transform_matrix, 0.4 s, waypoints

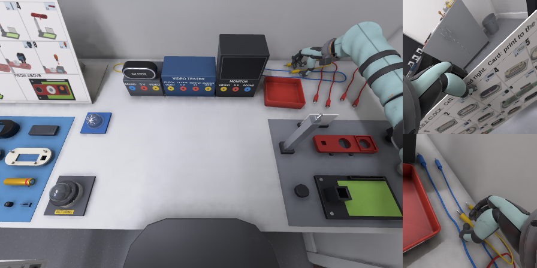R 693 -351 807, -4 10 -99, 94 35 0, 11, tips 14 23 90, 15 56 92, 5 36 63. L -127 631 732, -1 -1 -100, -1 -100 1, 0, tips 14 -38 103, 19 -47 104, 5 -47 104. Base. Head 0 49. Camera 180 0 1267, 48 0 -88, 0 -100 0
right matrix: -0.351 0.935 -0.040 0.693 0.930 0.354 0.103 -0.351 0.111 -0.001 -0.994 0.807; gripper: 0.011; thumb: 0.014 0.023 0.090; index: 0.015 0.056 0.092; middle: 0.005 0.036 0.063
left matrix: 1.000 -0.005 -0.006 -0.127 -0.005 -1.000 -0.012 0.631 -0.006 0.012 -1.000 0.732; gripper: 0.000; thumb: 0.014 -0.038 0.103; index: 0.019 -0.047 0.104; middle: 0.005 -0.047 0.104
base: 0.000 0.000 0.000
head: 0.001 0.852

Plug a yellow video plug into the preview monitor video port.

right matrix: -0.352 0.935 -0.040 0.693 0.929 0.354 0.104 -0.354 0.111 -0.001 -0.994 0.830; index: 0.015 0.055 0.091; middle: 0.005 0.036 0.062
left matrix: 1.000 -0.005 -0.005 -0.127 -0.005 -1.000 -0.011 0.631 -0.005 0.011 -1.000 0.732; thumb: 0.017 -0.061 0.091; index: 0.016 -0.028 0.094; middle: 0.005 -0.040 0.100
